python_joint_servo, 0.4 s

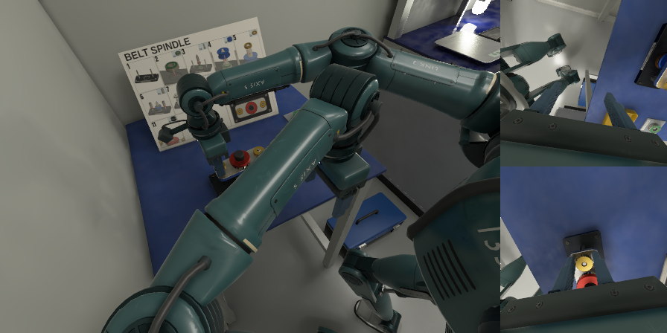R joints 101 4 -100 54 -76 88 -8, 573 -20 88, 1 1 -100, 83 -56 1, 32. L joints 100 13 -76 112 -74 100 -22, 306 -13 158, -1 -1 -100, 82 -57 0, 78. Torso joints 329. Base. Camera 259 245 545, 40 -50 -77, -85 -51 -11
right.servo_j([1.755, 0.075, -1.751, 0.939, -1.329, 1.533, -0.137])
right.gripper.move(0.032)
left.servo_j([1.754, 0.226, -1.331, 1.962, -1.289, 1.748, -0.390])
left.gripper.move(0.078)
torso.move(0.329)
base.move(0.000, 0.000, 0.000)

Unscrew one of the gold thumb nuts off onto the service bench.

right.servo_j([1.758, 0.092, -1.751, 0.967, -1.330, 1.530, -0.127])
